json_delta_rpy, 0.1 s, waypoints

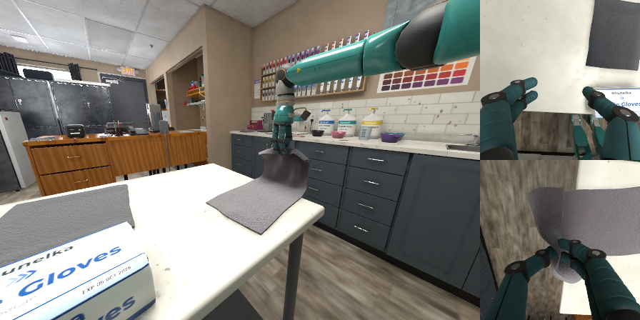R 505 -530 980, 0 0 -100, -13 99 0, 0, tips 0 -13 145, 12 4 147, -12 5 147. L 499 291 1117, 29 0 -96, 1 -100 0, 70, tips 0 44 146, 12 -42 147, -12 -43 147. Head -40 14. Camera 179 -60 1084, 74 -63 -25, -65 -76 0

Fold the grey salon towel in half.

{"right": {"position": {"x": 0.5, "y": -0.1, "z": 0.9}, "thumb": {"thumb_x": 0.0, "thumb_y": 16.4, "thumb_z": -7.4}, "index": {"index_x": 0.0, "index_y": -14.0, "index_z": -6.4}, "middle": {"middle_x": 0.0, "middle_y": -13.2, "middle_z": -6.4}}, "left": {"position": {"x": -0.8, "y": 0.1, "z": 0.7}, "rotation": {"roll": -0.1, "pitch": -0.9, "yaw": 0.0}, "thumb": {"thumb_x": 0.0, "thumb_y": 0.3, "thumb_z": 0.0}, "index": {"index_x": 0.0, "index_y": -0.3, "index_z": 0.0}, "middle": {"middle_x": 0.0, "middle_y": 0.4, "middle_z": 0.0}}, "head": {"pan": 0.1, "tilt": -0.1}}
